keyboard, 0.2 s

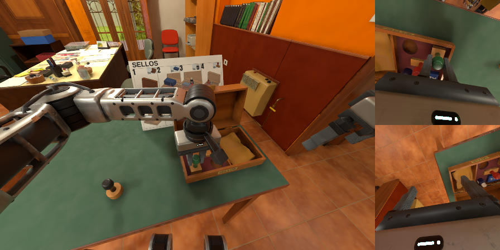R 335 224 185, -4 98 20, -99 0 -16, 110. L 25 349 212, 0 100 -1, -97 0 -24, 26. Base. Camera 425, 0 68 73, 100 0 0

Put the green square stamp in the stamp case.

L> f2 x5
